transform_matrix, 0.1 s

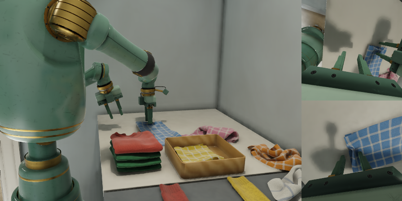R 499 30 824, 0 -6 -100, -37 -93 6, 40. L 344 68 870, 33 -3 -94, 86 -39 32, 36. Base. Camera -233 -977 1222, 58 78 -24, 81 -59 1
right matrix: 0.930 -0.368 -0.003 0.499 -0.367 -0.928 -0.058 0.030 0.018 0.056 -0.998 0.824; gripper: 0.040
left matrix: 0.376 0.864 0.334 0.344 0.921 -0.388 -0.034 0.068 0.100 0.320 -0.942 0.870; gripper: 0.036
base: 0.000 0.000 0.000

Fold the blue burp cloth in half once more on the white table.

right matrix: 0.930 -0.368 -0.005 0.499 -0.368 -0.928 -0.059 0.025 0.017 0.057 -0.998 0.823
left matrix: 0.376 0.865 0.333 0.344 0.921 -0.388 -0.034 0.068 0.100 0.320 -0.942 0.870
